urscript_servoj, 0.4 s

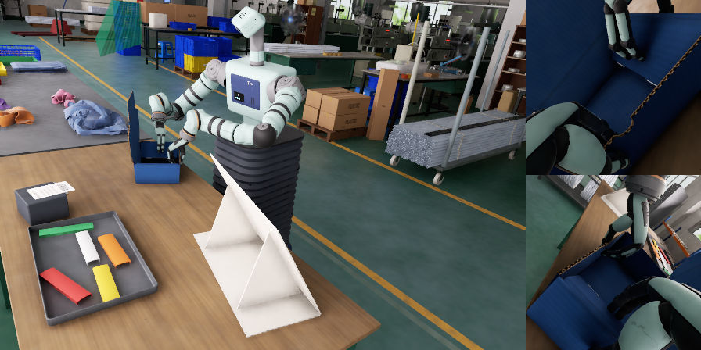R joints 30 36 -21 116 81 -92 16, 453 -129 857, 3 3 -100, 55 83 5, 45, tips 13 13 105, 18 70 105, 3 71 105. L joints 66 38 -65 105 74 -84 67, 471 25 845, -13 10 -99, -80 58 17, 0, tips 12 -33 104, 18 -43 104, 3 -43 104. Torso joints 230. Base. Camera 1300 1231 1462, -68 -61 -40, -70 71 10
servoj([0.5197, 0.6295, -0.3681, 2.0281, 1.4163, -1.6052, 0.2846]) # right
rq_move(114) # right
set_thumb([0.013, 0.013, 0.105]) # right
set_index([0.018, 0.070, 0.105]) # right
set_middle([0.003, 0.071, 0.105]) # right
servoj([1.1530, 0.6635, -1.1262, 1.8332, 1.2888, -1.4723, 1.1742]) # left
rq_move(255) # left
set_thumb([0.012, -0.033, 0.104]) # left
set_index([0.018, -0.043, 0.104]) # left
set_middle([0.003, -0.043, 0.104]) # left
set_torso([0.230])
set_base([0.000, 0.000, 0.0000])

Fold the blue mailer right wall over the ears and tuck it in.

servoj([0.5131, 0.6308, -0.3671, 2.0242, 1.4154, -1.6000, 0.2739]) # right
rq_move(178) # right
set_thumb([0.013, 0.019, 0.104]) # right
set_index([0.018, 0.063, 0.105]) # right
set_middle([0.003, 0.064, 0.105]) # right
servoj([1.1478, 0.6607, -1.1315, 1.8260, 1.2852, -1.4710, 1.1714]) # left
set_thumb([0.019, -0.069, 0.080]) # left
set_index([0.016, -0.025, 0.094]) # left
set_middle([0.005, -0.028, 0.095]) # left
